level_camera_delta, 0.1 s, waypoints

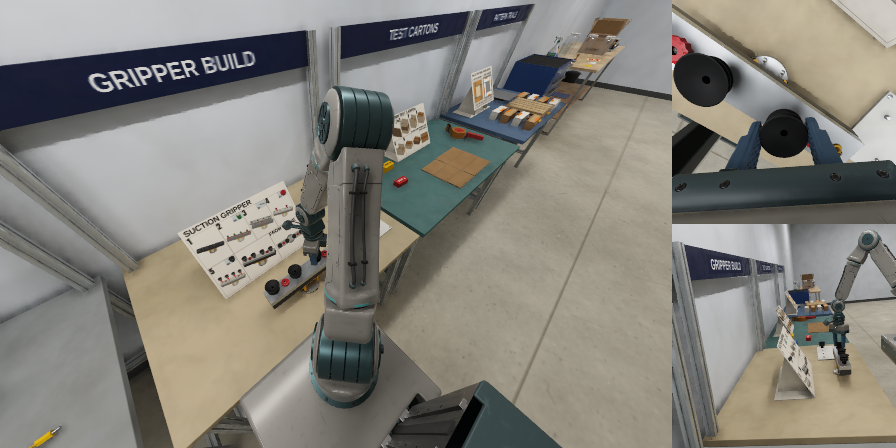R -75 677 474, 0 100 0, 14 0 99, 46. Base. Camera 826, 0 73 68, 100 0 0

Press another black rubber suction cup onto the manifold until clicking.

R500504501500499500490 B500500500
